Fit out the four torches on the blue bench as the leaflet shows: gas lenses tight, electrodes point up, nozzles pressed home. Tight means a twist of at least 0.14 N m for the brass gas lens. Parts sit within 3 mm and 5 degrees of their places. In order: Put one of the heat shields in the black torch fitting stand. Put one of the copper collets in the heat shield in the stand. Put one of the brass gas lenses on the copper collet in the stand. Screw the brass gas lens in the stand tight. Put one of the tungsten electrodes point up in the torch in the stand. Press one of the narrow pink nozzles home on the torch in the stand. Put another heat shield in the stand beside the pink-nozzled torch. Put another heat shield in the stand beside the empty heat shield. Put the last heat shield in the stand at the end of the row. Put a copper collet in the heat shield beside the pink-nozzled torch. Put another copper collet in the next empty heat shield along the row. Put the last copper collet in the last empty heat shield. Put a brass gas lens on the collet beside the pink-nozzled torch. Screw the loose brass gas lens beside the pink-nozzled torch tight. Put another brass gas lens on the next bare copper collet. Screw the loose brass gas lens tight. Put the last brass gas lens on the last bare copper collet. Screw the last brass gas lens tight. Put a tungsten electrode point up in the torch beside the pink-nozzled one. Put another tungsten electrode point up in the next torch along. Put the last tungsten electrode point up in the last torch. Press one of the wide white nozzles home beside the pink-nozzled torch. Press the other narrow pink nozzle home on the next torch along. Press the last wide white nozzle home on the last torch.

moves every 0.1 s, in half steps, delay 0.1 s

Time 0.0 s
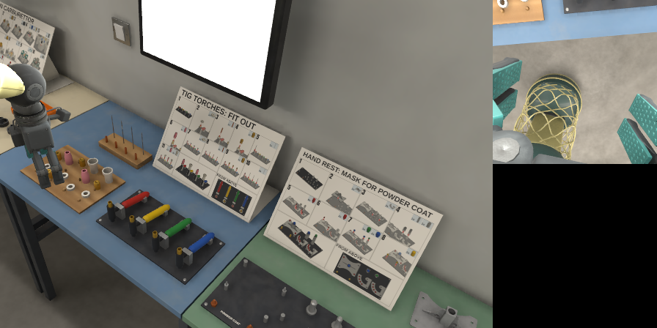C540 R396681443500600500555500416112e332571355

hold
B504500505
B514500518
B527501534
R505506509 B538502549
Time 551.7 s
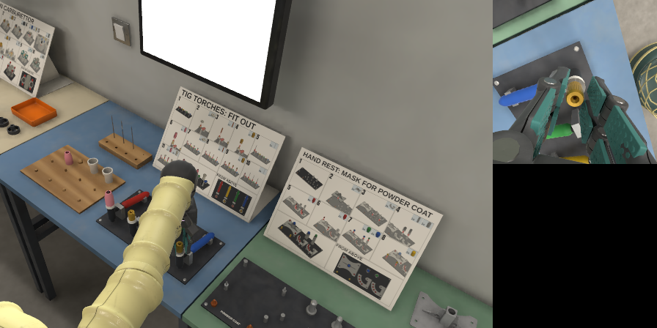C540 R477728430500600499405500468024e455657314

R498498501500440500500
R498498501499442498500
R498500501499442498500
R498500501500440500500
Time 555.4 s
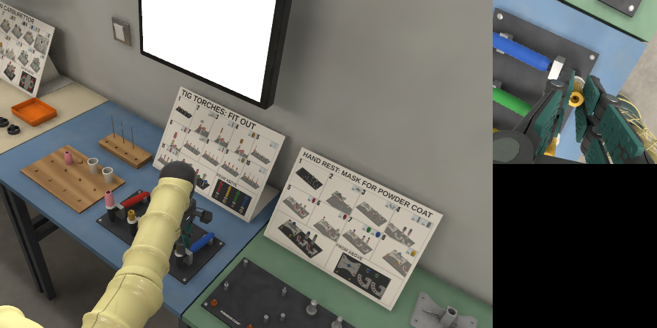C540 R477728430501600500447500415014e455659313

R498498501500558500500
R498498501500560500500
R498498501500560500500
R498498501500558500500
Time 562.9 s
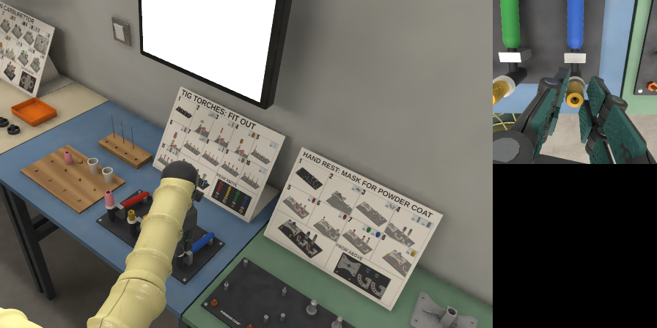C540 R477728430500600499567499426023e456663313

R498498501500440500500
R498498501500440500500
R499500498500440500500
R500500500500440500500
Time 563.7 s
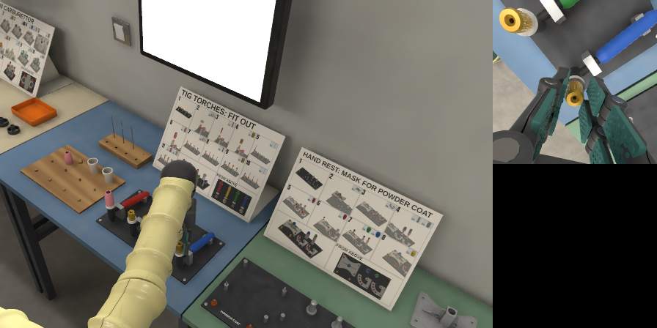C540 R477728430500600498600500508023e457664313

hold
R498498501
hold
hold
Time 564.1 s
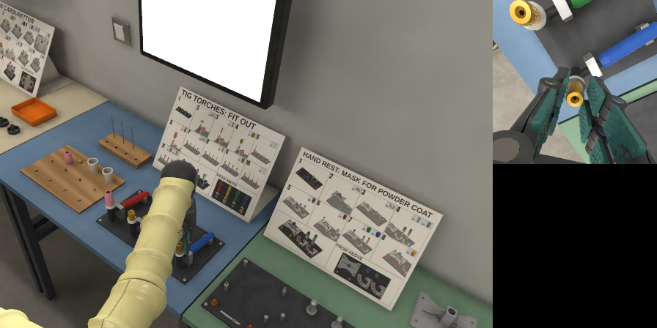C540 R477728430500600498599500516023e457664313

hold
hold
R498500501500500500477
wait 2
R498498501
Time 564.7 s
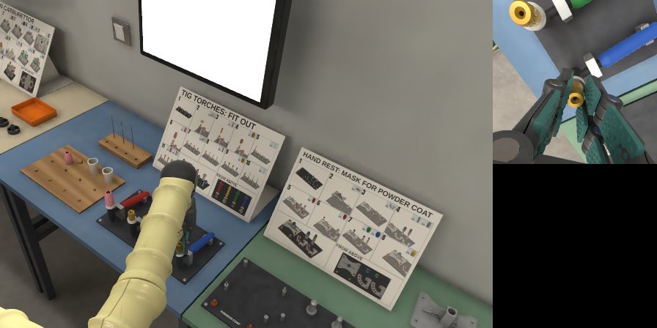C540 R477728430500600498599500515015e457664313

hold
hold
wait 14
R498498501500506500500
R498498501500516500500
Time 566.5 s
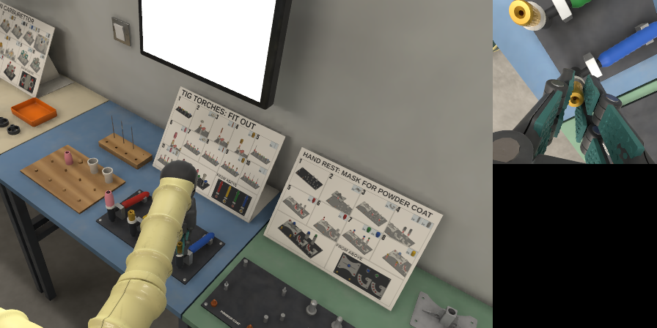C540 R477728430500600498599500515014e457664313

R498498501500526500500
R498498501500530500500
R498498501500532500500
R498498501500532500500
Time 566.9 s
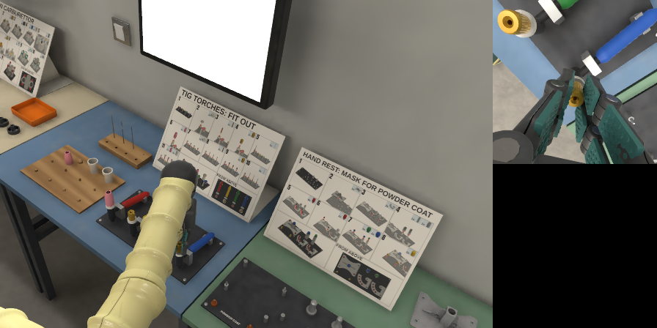C540 R477728430500600498600500498014e456663313

R498498501500530500500
R498498501500528500500
R498498501500530500500
R498498501500530500500
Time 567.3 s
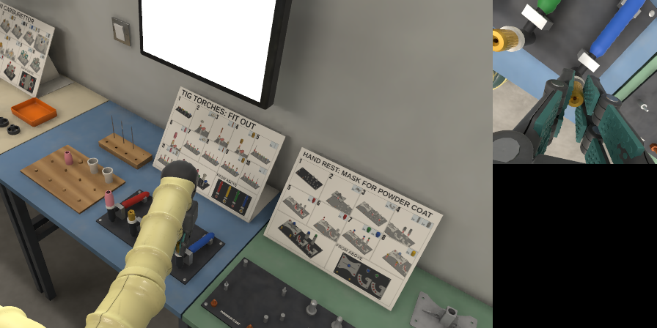C540 R477728430500600498597500475014e456661313

R498498501499530498500
R498498501499530498500
R498498501499530498500
R498498501499530498500
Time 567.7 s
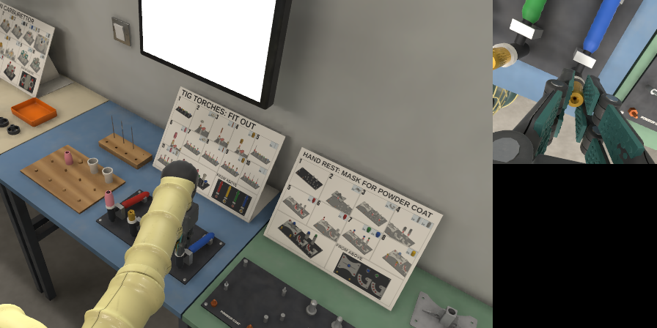C540 R477728430499600499589500454014e455659314

R498498501499530498500
R498498501499530498500
R498498501499530498500
R498498501499530498500
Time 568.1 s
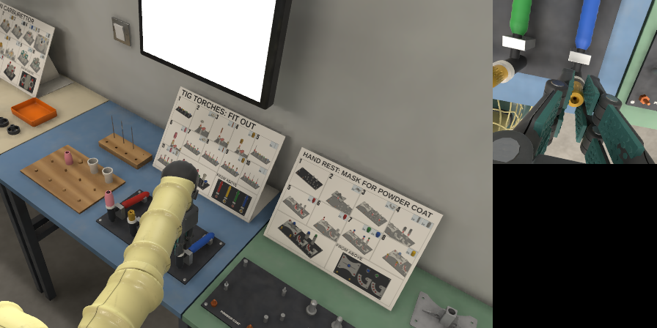C540 R477728430499600499576500434014e455656314

R498498501499526498500
R498498501499514498500
hold
hold
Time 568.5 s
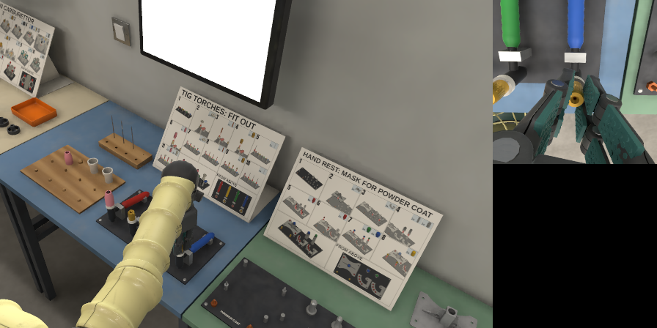C540 R477728430499600499563500422014e454655314

R498498501499512498500
R498498501499542498500
R498498501499566498500
R498498501499574498500
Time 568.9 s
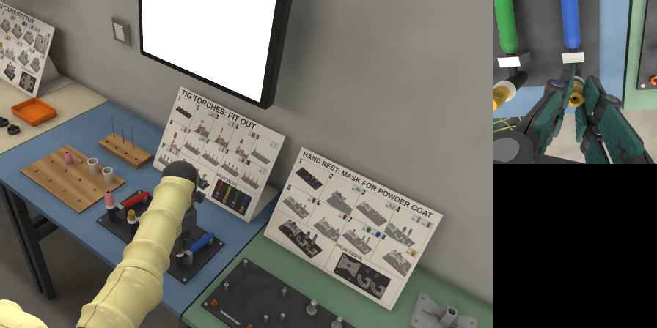C540 R477728430499600499551499414014e454655314

R498498501499576498500
R498498501499576498500
R498498501499576496500
R498498501499576496500
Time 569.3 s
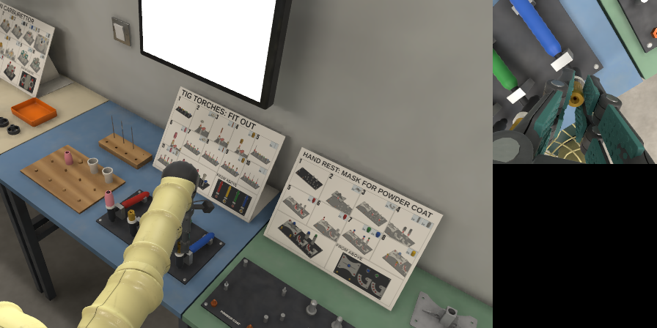C540 R477728430499600499496499400014e455657313

R498498501499574498500
R498498501499576498500
R498498501499576498500
R498498501499576498500
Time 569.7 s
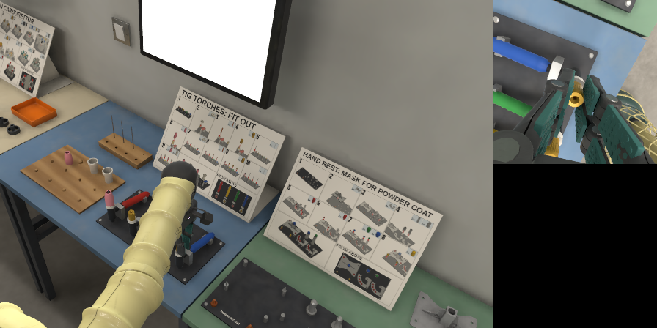C540 R477728430500600499441499419014e455657313

R498498501499564498500
R498498501499534498500
hold
hold
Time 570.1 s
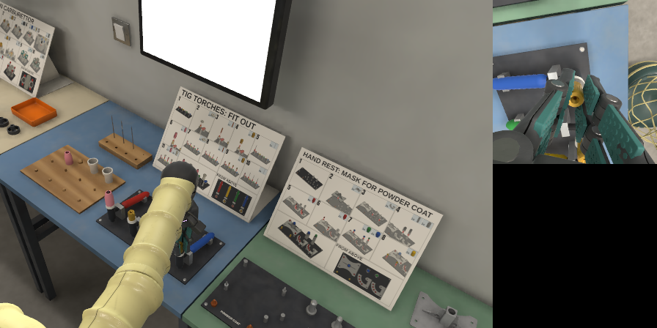C540 R477728430500600500413499451013e455658313

R498498501500500500514
R498498501500500500510
hold
hold
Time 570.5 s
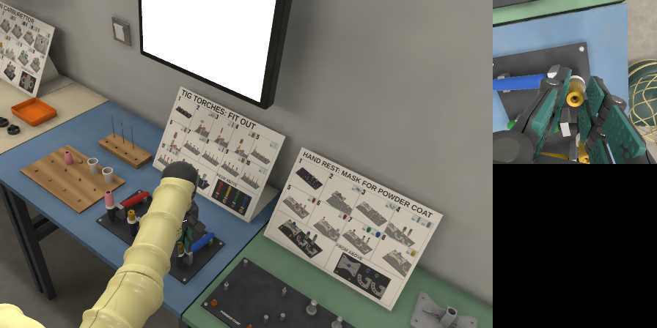C540 R477728430499600500412499452024e455658313

hold
hold
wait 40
R498500501500516500500e509534495
R498500501500532500500e514558492
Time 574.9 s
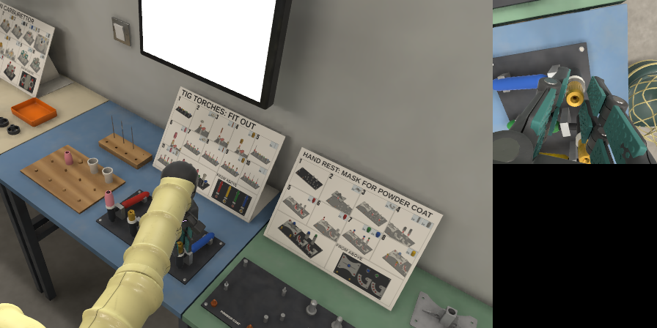C540 R477728430500600500412499453024e455658313

R500500500500538500500e513558495
R500500500499538498500e509548496
R498498501499538498500e508542499
R496498501500536500500e506534500
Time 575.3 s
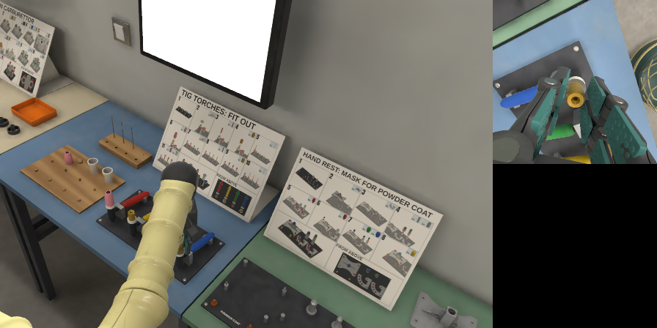C540 R477728430500600500402500480024e457670312

R498498501500522500500
hold
hold
hold
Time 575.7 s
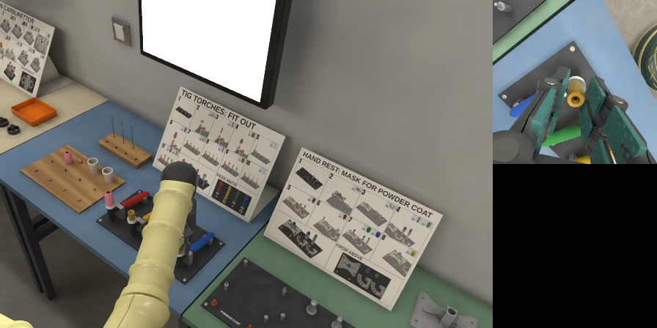C540 R477728430500600500400500494024e458674312

R498500501500500500476
R498500501
hold
hold
hold
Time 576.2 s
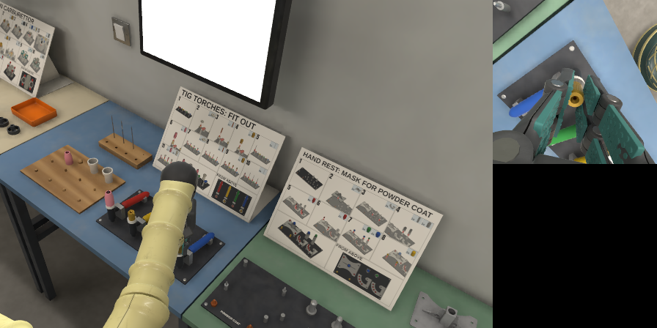C540 R477728430500600500400500494014e458674312

hold
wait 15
R498498501500504500500
R498498501500506500500
R499498503500506500500
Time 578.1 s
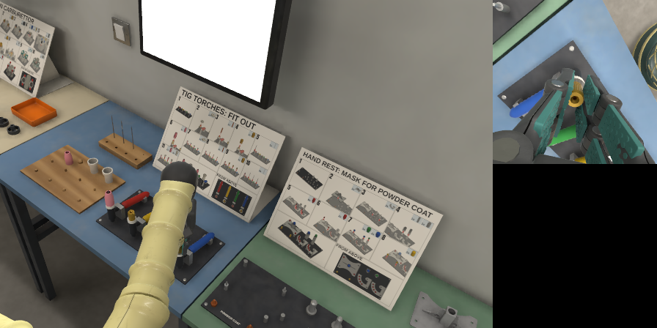C540 R477728430500600500400500495014e458674312

R501498502
R501498502500502500500
hold
hold
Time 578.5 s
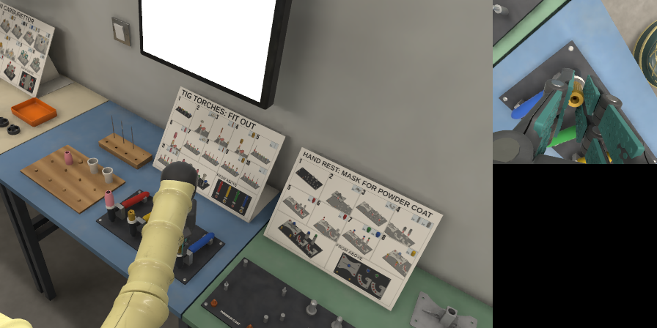C540 R477728430500600500400500498014e458672312

hold
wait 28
R498500501
hold
hold
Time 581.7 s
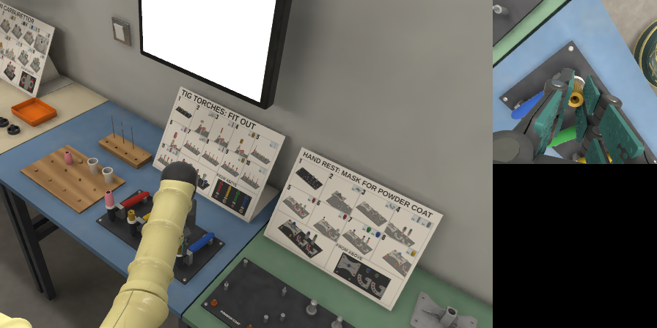C540 R477728430500600500400500498014e458670312

hold
hold
hold
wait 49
R498498501500500500514
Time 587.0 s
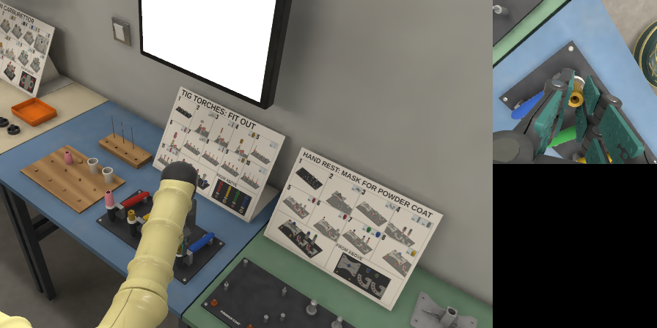C540 R477728430500600500400500498014e457670312

R498498501500500500509
hold
hold
hold
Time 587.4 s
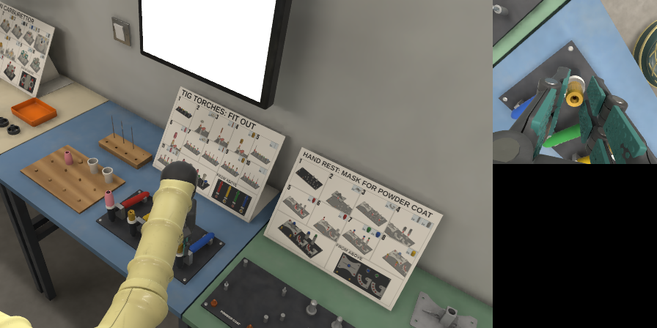C540 R477728430500600500400500498023e457670312

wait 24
R498500501500500500477
hold
hold
hold
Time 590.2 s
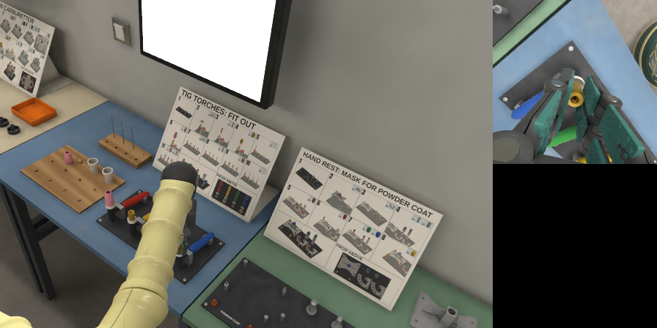C540 R477728430500600500400500498014e457670312

hold
hold
hold
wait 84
R498498501500500500515
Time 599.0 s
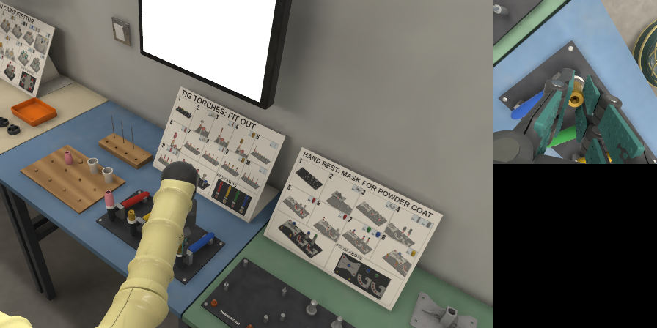C540 R477728430499600500400499498014e457670312

R498498501500500500509
hold
hold
hold
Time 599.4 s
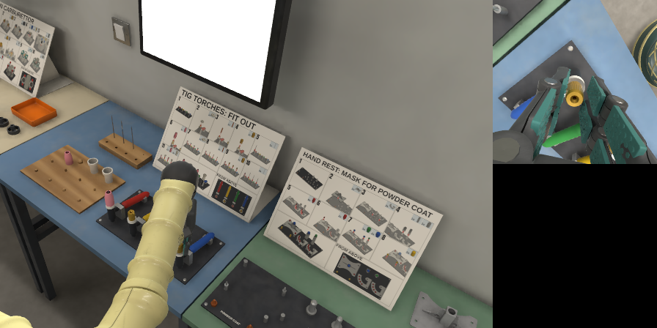C540 R477728430499600500400499498023e458670312

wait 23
R499500503e491458505
R501500502e486430508
hold
hold
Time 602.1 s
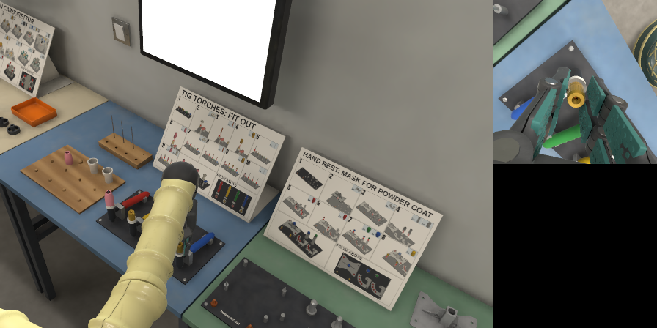C540 R478728431499600500400499498023e456662313

hold
hold
hold
R496498501500500500477
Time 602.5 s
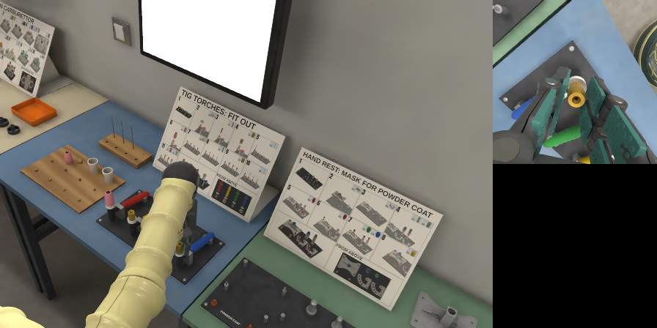C540 R478728430499600500400499498023e456661313

hold
hold
hold
hold
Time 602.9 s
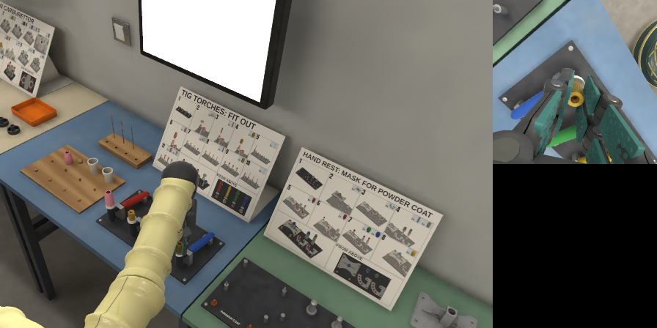C540 R477728430499600500400499498014e456661313

hold
hold
R500498500
hold
hold
R498498501
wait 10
R501498502500502500500
hold
hold
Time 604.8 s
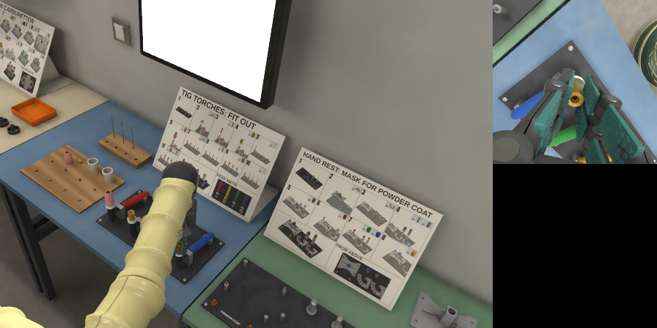C540 R477728430499600500400499498014e456661313

hold
R498500501
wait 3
R498500501500500500518
hold
hold
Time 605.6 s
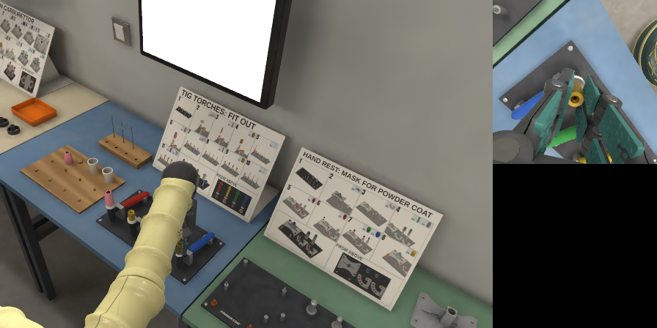C540 R477728430499600500400499499019e456661313

hold
hold
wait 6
R499498503500460500500e512550498
R500498500500420500500e518574495
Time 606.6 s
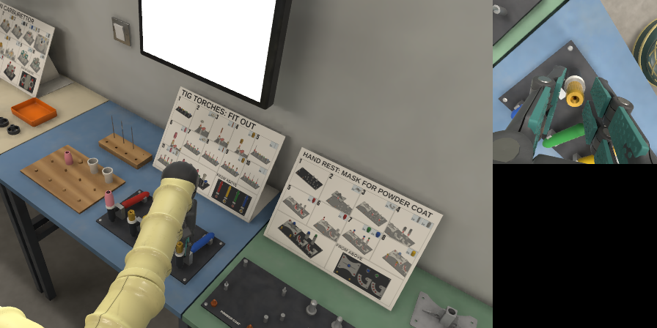C540 R477728431499600499400499494032e456661313

R501502497500406500500
R500500500500400500500
R494498502500398500500e502510499
R493496505500398500500
